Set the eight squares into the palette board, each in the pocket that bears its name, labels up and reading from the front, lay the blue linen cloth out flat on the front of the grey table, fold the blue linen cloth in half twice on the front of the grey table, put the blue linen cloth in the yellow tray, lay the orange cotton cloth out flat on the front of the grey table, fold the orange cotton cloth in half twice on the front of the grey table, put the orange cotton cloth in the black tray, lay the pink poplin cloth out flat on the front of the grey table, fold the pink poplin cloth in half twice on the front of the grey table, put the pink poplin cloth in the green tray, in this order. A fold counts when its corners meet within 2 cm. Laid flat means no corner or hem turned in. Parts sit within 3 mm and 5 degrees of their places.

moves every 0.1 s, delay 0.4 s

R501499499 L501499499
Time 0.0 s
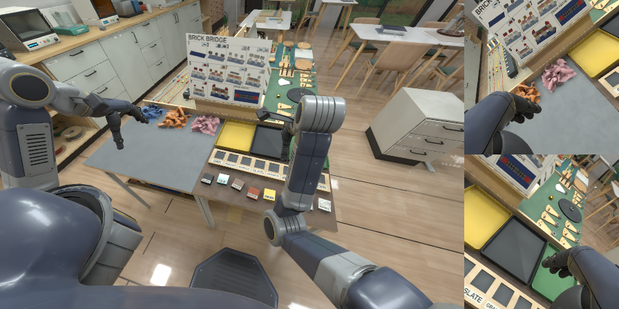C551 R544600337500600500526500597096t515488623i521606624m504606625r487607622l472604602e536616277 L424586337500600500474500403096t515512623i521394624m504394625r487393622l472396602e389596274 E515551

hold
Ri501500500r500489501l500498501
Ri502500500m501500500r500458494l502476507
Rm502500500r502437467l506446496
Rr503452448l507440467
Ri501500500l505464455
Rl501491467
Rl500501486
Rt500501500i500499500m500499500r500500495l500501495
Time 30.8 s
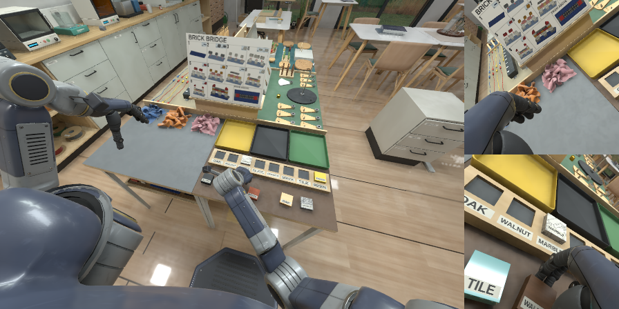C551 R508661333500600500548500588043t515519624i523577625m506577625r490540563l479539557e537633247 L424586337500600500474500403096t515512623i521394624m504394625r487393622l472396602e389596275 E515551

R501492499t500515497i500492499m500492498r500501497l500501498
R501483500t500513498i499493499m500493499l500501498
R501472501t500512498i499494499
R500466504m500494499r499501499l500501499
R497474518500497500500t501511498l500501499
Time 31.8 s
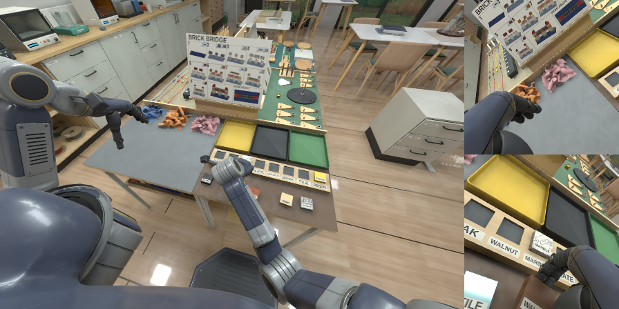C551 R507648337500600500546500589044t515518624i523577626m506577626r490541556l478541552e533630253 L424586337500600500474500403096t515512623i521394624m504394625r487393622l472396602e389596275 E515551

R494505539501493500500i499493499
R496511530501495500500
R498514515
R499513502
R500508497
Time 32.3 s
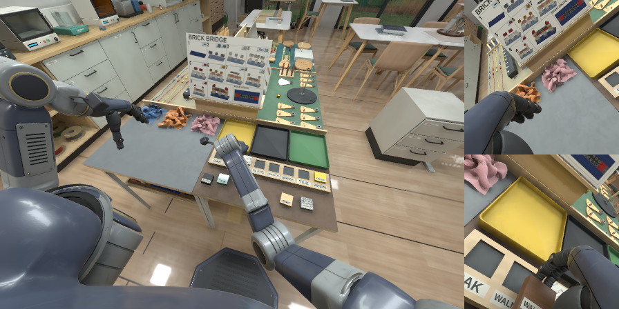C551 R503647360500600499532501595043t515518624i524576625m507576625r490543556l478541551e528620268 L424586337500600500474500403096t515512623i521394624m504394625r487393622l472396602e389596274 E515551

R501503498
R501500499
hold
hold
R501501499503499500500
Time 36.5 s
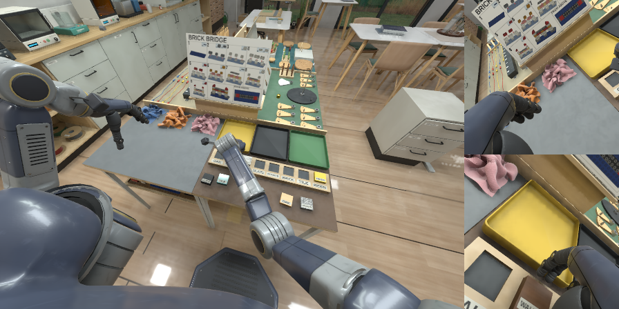C551 R502653368503600500527499596070t515502624i524587626m507587625r490540565l478539559e527616272 L424586337500600500474500403096t515512623i521394624m504394625r487393622l472396602e389596274 E515551

R469500468499501501500
R468501469499501501500
R467501470500501501500
R469504472500501501500
R474509475
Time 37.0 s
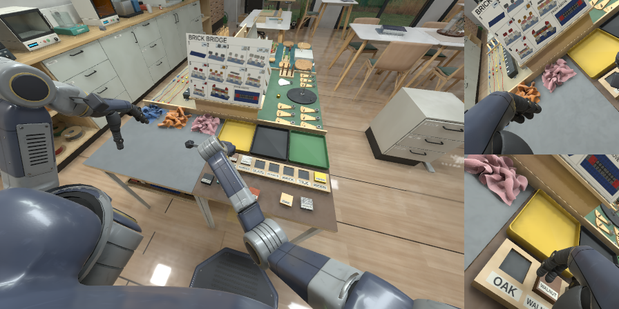C551 R488647355502600501528499596067t515505624i524587626m507588625r490540566l478539559e523618267 L424586337500600500474500403096t515512623i521394624m504394625r487393622l472396602e390596274 E515551

R483512482
R494513491
R500510497
R501504499
R500500500500501501500
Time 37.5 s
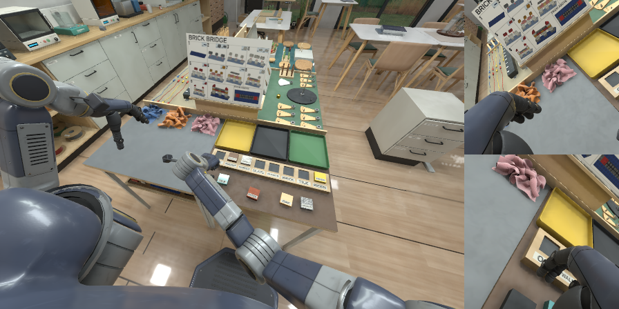C551 R472650341501600500530500595067t515505624i524587626m507587625r490540566l478539559e518619261 L424586337500600500474500403096t515512623i521394624m504394625r487393622l472396602e390596275 E515551

hold
R501499499500500500500
R501500499
R501502499
R502505500
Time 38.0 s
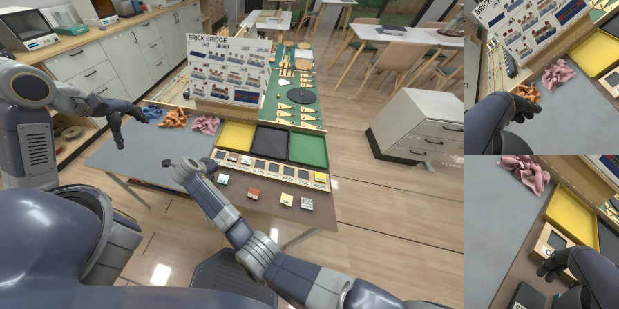C551 R471654340500600500531500595067t515506624i524587626m507588625r490540566l478539559e518620259 L424586337500600500474500403096t515512623i521394624m504394625r487393622l472396602e390596275 E515551

R503508500
R502510500
R502510499
R502508499
R502506499
R502503499
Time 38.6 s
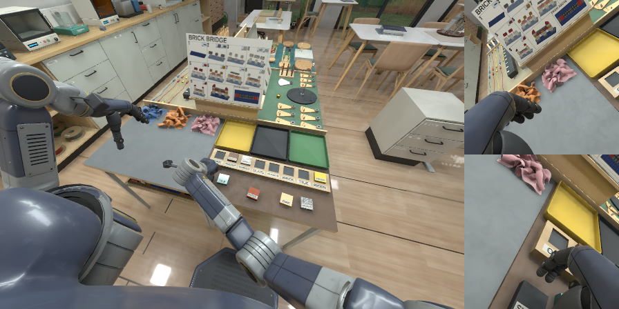C551 R472656340500600500531500595067t515506624i524587626m507588625r490540566l478539559e519620259 L424586337500600500474500403096t515512623i521394624m504394625r487393622l472396602e390596275 E515551

R501501499
hold
hold
hold
Rt500509500i500493500m500492500
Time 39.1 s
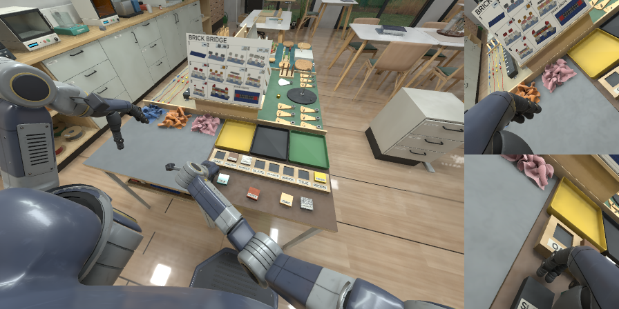C551 R472660340500600500530500595067t515506624i524587626m507588625r490540566l478539559e520621259 L424586337500600500474500403096t515512623i521394624m504394625r487393622l472396602e390596275 E515551

Rt500513500i500489500m500488500
Rt500512500i500489500m500489500
Rt500503500i500499500m500499500
Rt501510499i499497499m500496498r500501498l501500498
Rt501518497i499493499m499492498r500500497
Rt501520496i499490498m499490497r500500497l501500497
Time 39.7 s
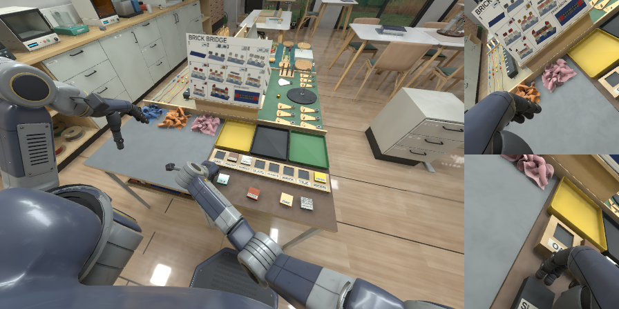C551 R472660340500600500530500595053t515513624i524581626m507580626r490540566l478539559e520621259 L424586337500600500474500403096t515512623i521394624m504394625r487393622l472396602e390596275 E515551

Rt501521495i499489498m500488497r500500497
Ri499488498r500500497l500500498
Rr500500497l500500498
Rr500500497l500501498
hold
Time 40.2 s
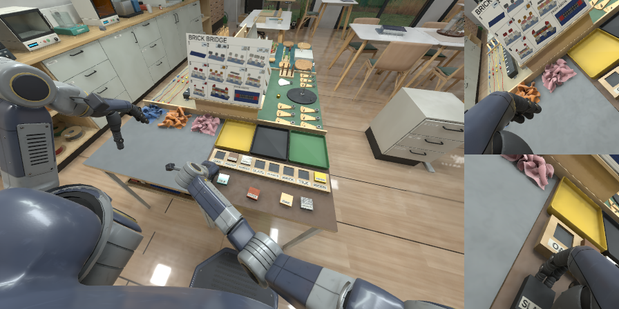C551 R472660340500600500530500595043t515519624i523577625m506577625r490540563l479540557e520621259 L424586337500600500474500403096t515512623i521394624m504394625r487393622l472396602e390596275 E515551

Rt501519496i500490499m499489498r500501497l500501498
R501495499t501518497i500491499m499490498l500501498
R500488500t501517497l500501498
R501477500t501516497i499492499m500491498r500501499
R504466499t501515497i499493499m500492498
R514468502t500514498i499494499m500493498r499502499
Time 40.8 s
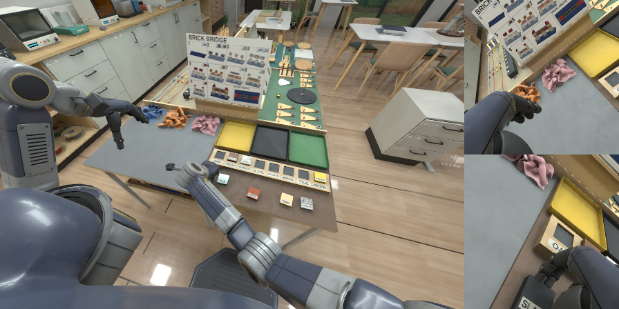C551 R472660340500600500531500595043t515519624i524576625m507576625r490540558l478541553e520621259 L424586337500600500474500403096t515512623i521394624m504394625r487393622l472396602e390596274 E515551

R528480508t500513498
R539492512
R543498513500499500500
R544499513i500494499e514509498
R544498513t501514497
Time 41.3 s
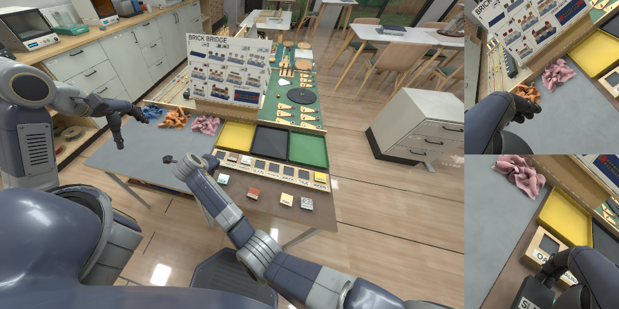C551 R475648341500600500530500595043t515518624i523576625m506576625r490542556l478542551e519620260 L424586337500600500474500403096t515512623i521394624m504394625r487393622l472396602e390596274 E515551

R544498512
R544499511500499500500
R544500511t501516497i499493499m500492498
R544500512t501517497i499492499
R544500512t501518497m499491498
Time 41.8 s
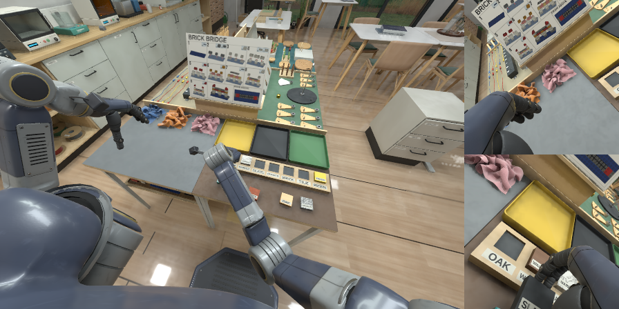C551 R497646348500600500529500596043t515518624i524576625m506576625r490543556l478542551e527624260 L424586337500600500474500403096t515512623i521394624m504394625r487393622l472396602e389596274 E515551

R543500511
R539503510501499500500t501517497
R532508507
R521512503t501515497m500492498
R509514500i500493499
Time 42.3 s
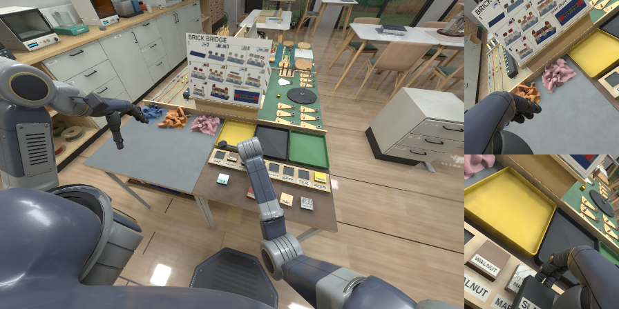C551 R521646355500600499529501596043t515518624i523576625m507576625r490543556l478542551e535626261 L424586337500600500474500403096t515512623i521394624m504394625r487393622l472396602e389596274 E515551

R502510499
hold
Rt501514498
R500499499
hold
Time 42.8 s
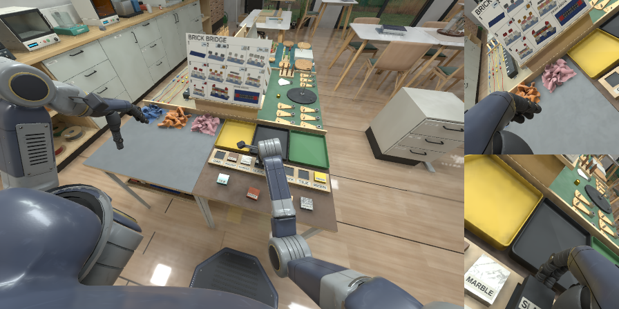C551 R535652359500600500528500596043t515518624i523576625m506576625r490543556l478542551e540628261 L424586337500600500474500403096t515512623i521394624m504394625r487393622l472396602e389596274 E515551

R499500498501500500500
R498501497504499501500
R499502496505499502500
R501502497505500502500
R501502499503500502500
R501502499
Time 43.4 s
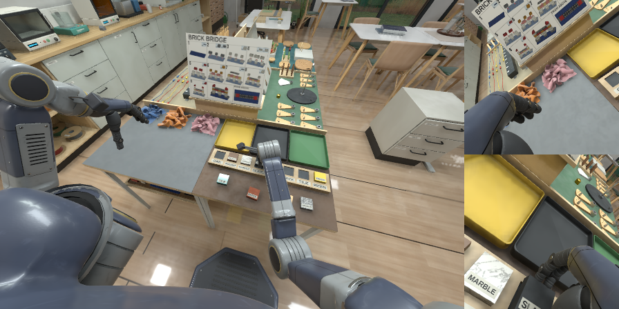C551 R535653359500600501528499596043t515518624i524576625m506576625r490543556l478542551e540628260 L424586337500600500474500403096t515512623i521394624m504394625r487393622l472396602e389596274 E515551

R501501498
R502500497
R502500496
R502500496
hold
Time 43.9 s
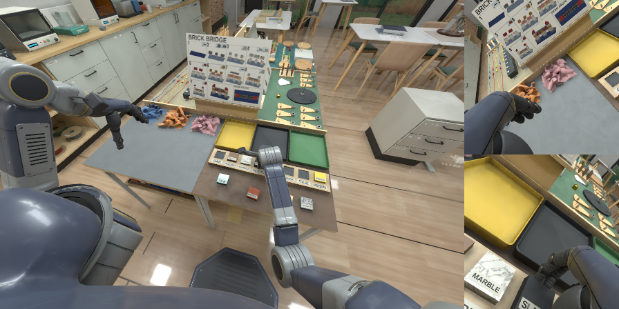C551 R534654359497600507527494596043t515518624i524576625m506576625r490543556l478542551e541630256 L424586337500600500474500403096t515512623i521394624m504394625r487393622l472396602e389596275 E515551

R500500499497500498500
R499501500495500497500
R499502501495500497500
R499502501496500498500
R499501501
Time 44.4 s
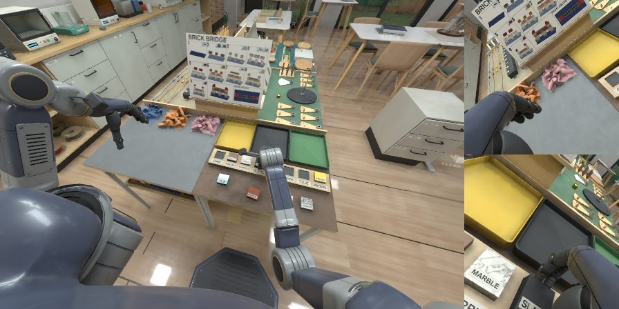C551 R535655358497600507527494596043t515518624i524577625m506576625r490543556l478542551e542631255 L424586337500600500474500403096t515512623i521394624m504394625r487393622l472396602e389596274 E515551

R500501500
hold
hold
Rt500507499i500497499m500496499
Rt500501500i500500501m500500501
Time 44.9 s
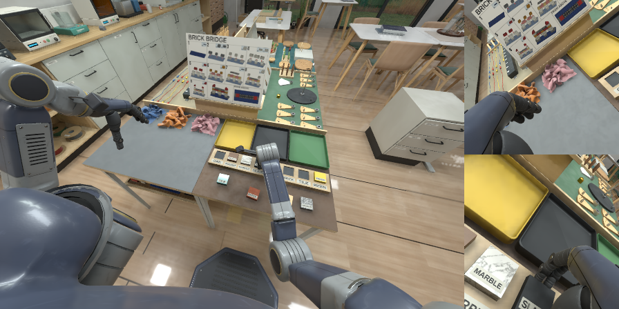C551 R535656358501600500527500596043t515518624i524576625m506576625r490543556l478542551e540629259 L424586337500600500474500403096t515512623i521394624m504394625r487393622l472396602e389596274 E515551

Rt500499500i500502500m500502500
Rt500498500i500503500m500503500
Rt500497500i500504500m500504500
Rt501492500i500508500m500508500r500499502l500499501
Rt501488500i500510500m500511500r501497503l500500503
Rt501489500m500510500r500498506l500499504
Rt500492500i500502500m500505500r500499504
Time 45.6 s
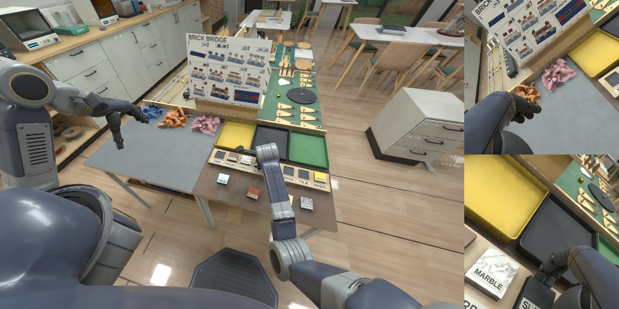C551 R534656359501600500527500596048t514516624i524579625m506579625r490543556l478542551e540629260 L424586337500600500474500403096t515512623i521394624m504394625r487393622l472396602e389596275 E515551

Ri500499500m500499500l501498504
Rt500498499r500500502
Rt500501499m500498500r500500502l501499503
R500495499r500500502
R501488499t500504501m500499500r500500502
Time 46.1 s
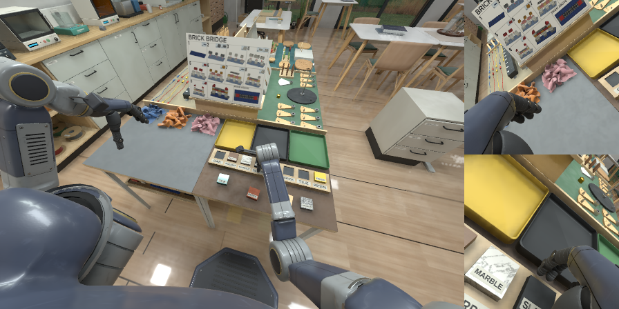C551 R534656359501600500527500596072t515502625i524588625m506590625r490540561l478540555e540629260 L424586337500600500474500403096t515512623i521394624m504394625r487393622l472396602e389596274 E515551

R500481494r500500502l500500501
R498477485500501500500
R494480474500502500500r500500501
R491489465500503500500t500501500
R489497460500504500500
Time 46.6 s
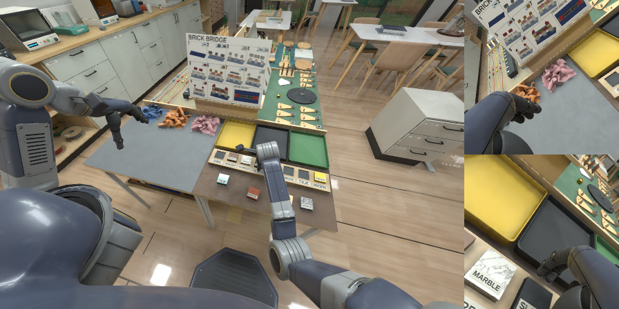C551 R535653358501600500527500596069t515504624i524588625m506588625r490540565l479539559e540628260 L424586337500600500474500403096t515512623i521394624m504394625r487393622l472396602e389596274 E515551

R489500458500504500500
R489500458499504501500
R489500458499504501500
R490503462500503500500
R491509468500503500500
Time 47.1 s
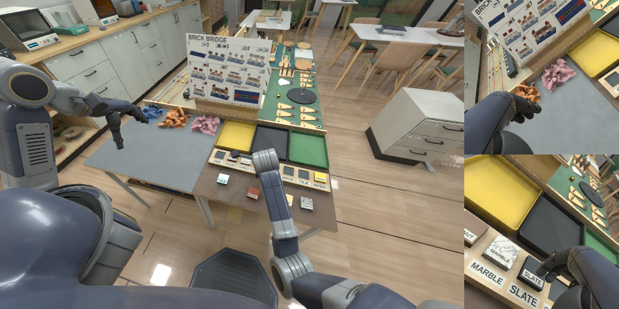C551 R530646342501600501532499595067t515506625i524588625m506587625r490540566l479539560e541632252 L424586337500600500474500403096t515512623i521394624m504394625r487393622l472396602e389596274 E515551

R494512478
R498513490499501500500
R500509498
R501504500
hold
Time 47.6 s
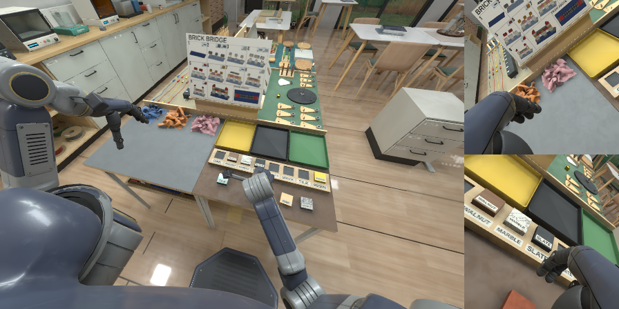C551 R525649322500600501538499593066t515506625i524588625m506587625r490540566l479539560e547636238 L424586337500600500474500403096t515512623i521394624m504394625r487393622l472396602e389596275 E515551

hold
hold
R500502499
R500506499
R500510500
R500512500
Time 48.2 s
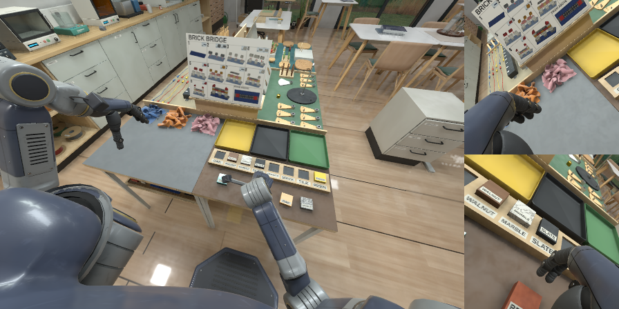C551 R524652321500600500538500592066t515506625i524588625m506587625r490540566l479539560e548637236 L424586337500600500474500403096t515512623i521394624m504394625r487393622l472396602e389596275 E515551

R500513500
R500513500
R500510501
R500506501
R500502500
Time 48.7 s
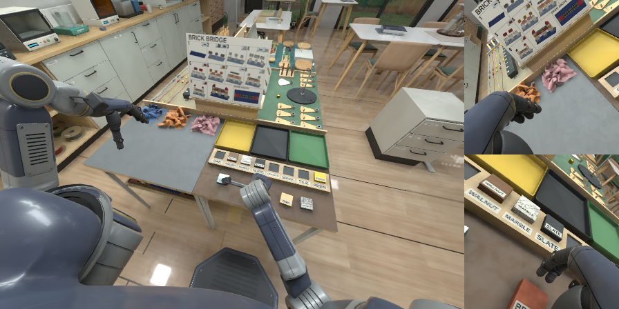C551 R524657322500600500538500592066t515506625i524588625m506587625r490540566l479539560e549637234 L424586337500600500474500403096t515512623i521394624m504394625r487393622l472396602e389596275 E515551

hold
hold
Rt500507500i500492500m500492500
Rt500510500i500488500m500488500
Rt500510500i500489500m500489500
Rt499503500i500495500
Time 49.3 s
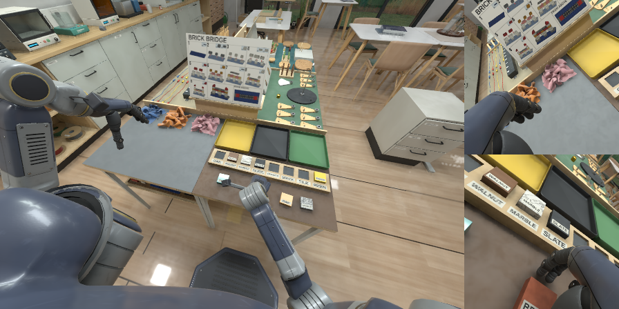C551 R524661322500600500538500592066t515506625i524588625m506587625r490540566l479539560e550637233 L424586337500600500474500403096t515512623i521394624m504394625r487393622l472396602e389596275 E515551

Rt499498500i500498500m500499500
Rt500506499i499496499m500496499r500500499l500500499
Rt501516498i499492499m500493498r500500497l501500497
Rt502522496i499490498m500490497
Rt501520496r500500497l501501497
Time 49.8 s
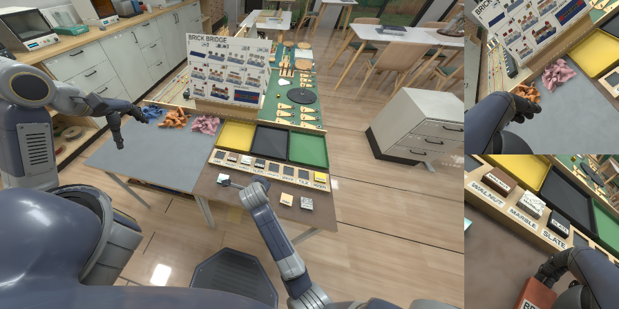C551 R524661322500600500538500592047t515514625i524576626m506576626r490540566l479539560e550637233 L424586337500600500474500403096t515512623i521394624m504394625r487393622l472396602e389596275 E515551

Ri499488498m500489497r500500497
Rt501517497i499489498l500500498
Rt501515498i499490499m499491498r500500497l500500498
Rt501514498i499492499m499492498l500500498
R501496499t501512498i500494499m500494499r500501497l500501498
R501489499t500510499i500495499m500495499l500501498
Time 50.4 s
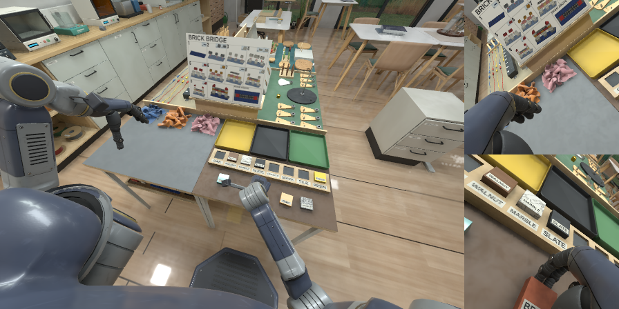C551 R524661322500600500538500592043t515517624i524574625m507574625r490540562l479540556e550637233 L424586337500600500474500403096t515512623i521394624m504394625r487393622l472396602e389596275 E515551

R501479500t500509499i500496499m500496499
R501469500t500508499r500501499l500501499
R509469505500499500500r500502500
R522479513500498500500t501510499
R532490519500498500500t501511499i499495500m500495499r499501499
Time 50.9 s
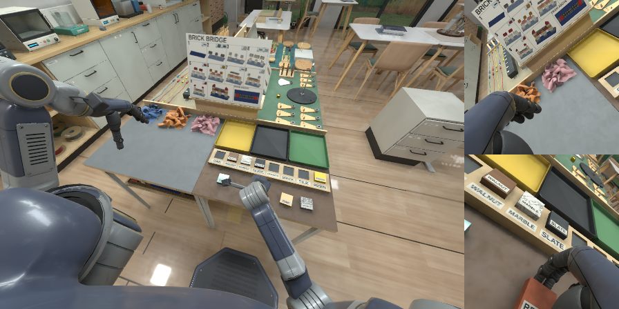C551 R524659322500600500538500592044t515515624i524574626m506574626r490541558l479541552e550637234 L424586337500600500474500403096t515512623i521394624m504394625r487393622l472396602e389596275 E515551

R536496520500498500500t501512498i499494499m500494498
R537498520500497500500e496498510
R537499521501497500500t501511499i500495499
R535500522501498500500m500495499r500501499
R534501522500498500500t501512499
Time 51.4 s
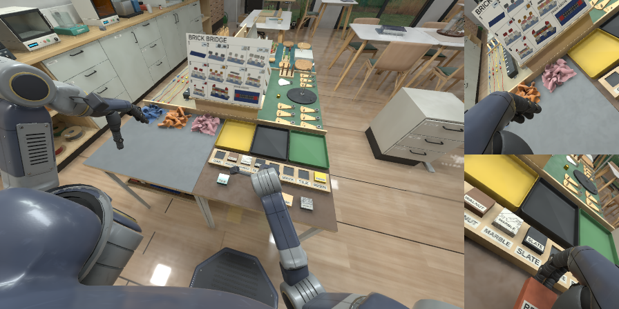C551 R532647328500600500536500593044t515515624i524574625m506574625r490543557l478542552e547636240 L424586337500600500474500403096t515512623i521394624m504394625r487393622l472396602e389596275 E515551

R535501522500497500500i499495499l500500499
R535500523501497500500
R532503520501498500500t501511499
R526510515t501510499m499495499
R518513509501499500500
